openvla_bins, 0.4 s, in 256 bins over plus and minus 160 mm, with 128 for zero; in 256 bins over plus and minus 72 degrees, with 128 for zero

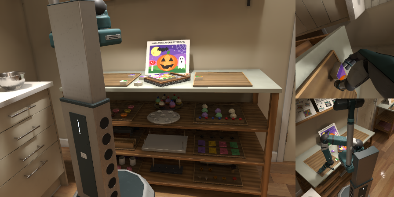R -447 -141 1713, 31 62 72, -92 1 39, 48, tips 15 15 124, 21 78 126, 4 78 125. Base. Camera 402, -6 -95 -31

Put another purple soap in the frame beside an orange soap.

128 131 129 128 128 128 86 128 131 128 128 124 128 128 124 128 128 128 128
